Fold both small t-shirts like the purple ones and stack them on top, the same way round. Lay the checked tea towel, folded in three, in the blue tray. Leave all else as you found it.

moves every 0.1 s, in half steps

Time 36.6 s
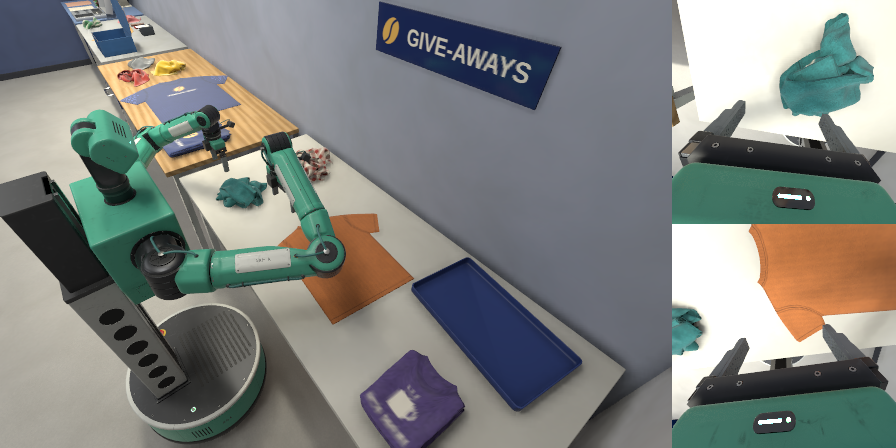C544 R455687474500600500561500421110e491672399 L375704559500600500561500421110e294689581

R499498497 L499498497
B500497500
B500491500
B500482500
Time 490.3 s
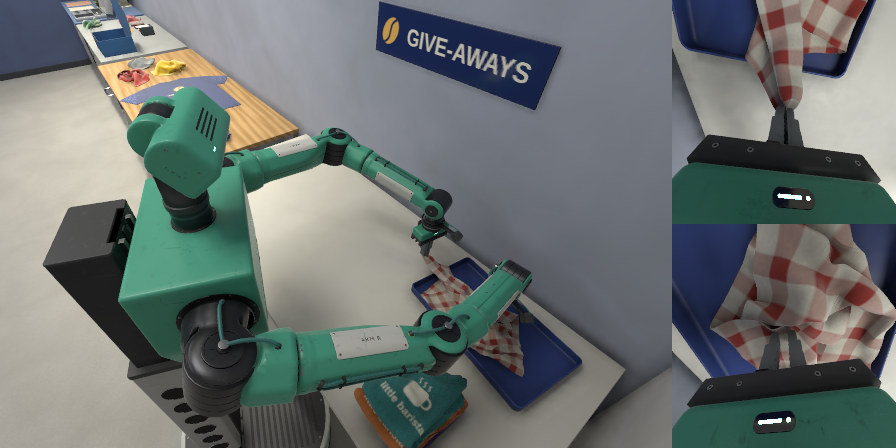C544 R616736390500600500413500452011e546658331 L574718443500600500412500452002e496643491

hold
R497504498500502500497
hold
R495504497501500498497
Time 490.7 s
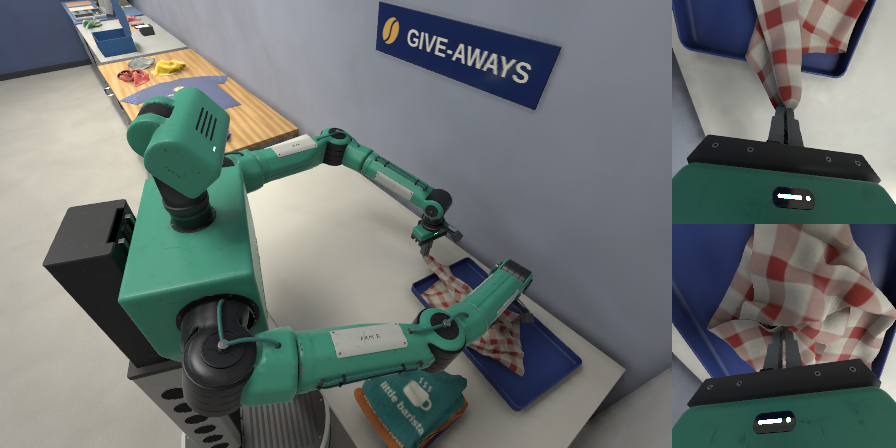C544 R616736390499600500412499452000e546658333 L574718443500600500412500452002e496643491

hold
hold
hold
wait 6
R497494498
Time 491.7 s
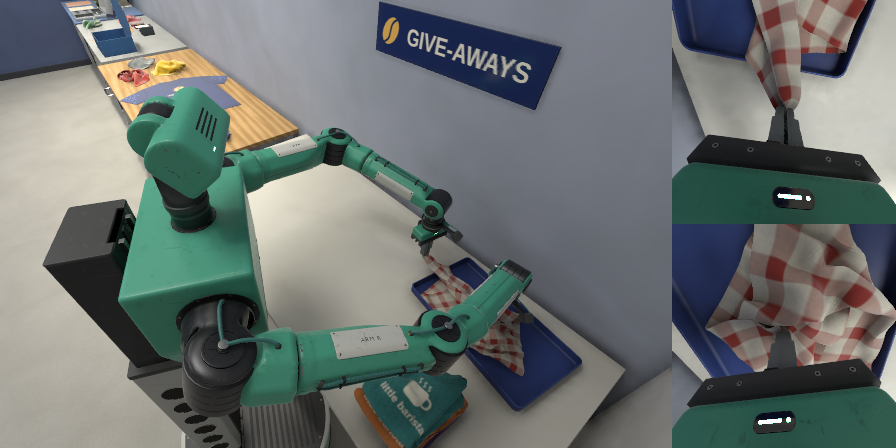C544 R616736390500600500412500452000e546658331 L574718443500600500412500452002e496643491

R497484498
R497478498
R495476497
R495482497
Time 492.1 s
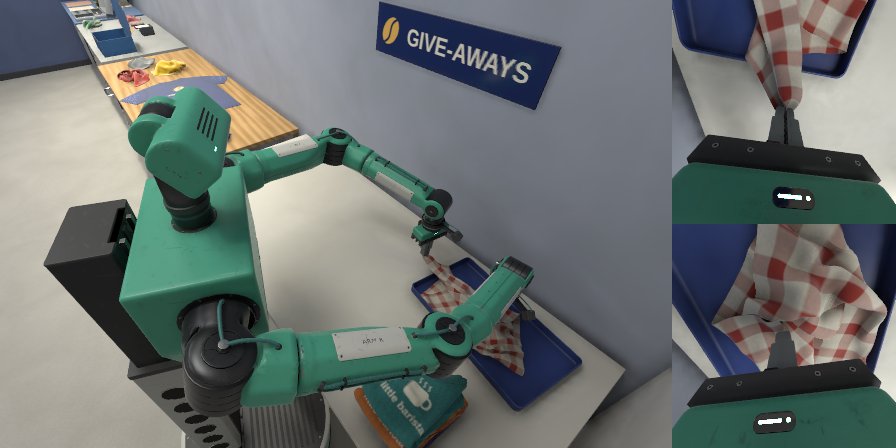C544 R616732390500600500412500452000e547656329 L574718443500600500412500452002e496643491

hold
hold
hold
R503496502499500502540
R508492505498500503540
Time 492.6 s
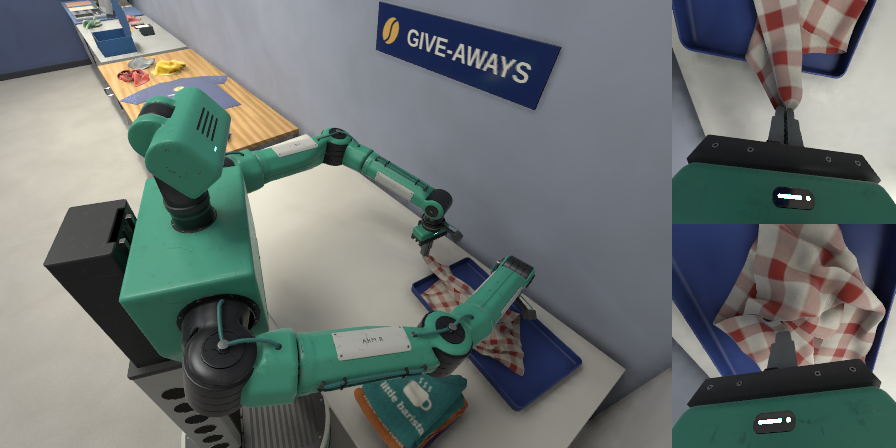C544 R617732390499600500412499452004e547656331 L574718443500600500412500452002e496643491

R511490509498500503540
R508490505497500501527
R499492502497500501500
R493494496e483498534
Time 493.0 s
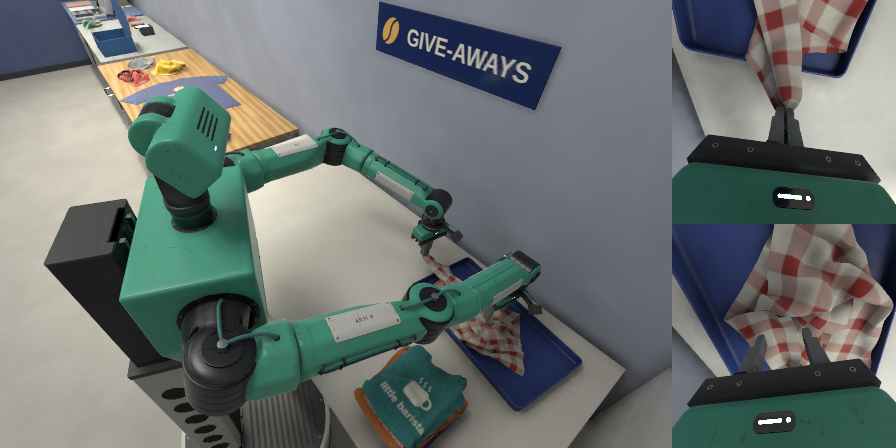C544 R620731392497600498412497452053e542654347 L574718443500600500412500452002e496643491

Re494502506
hold
hold
hold
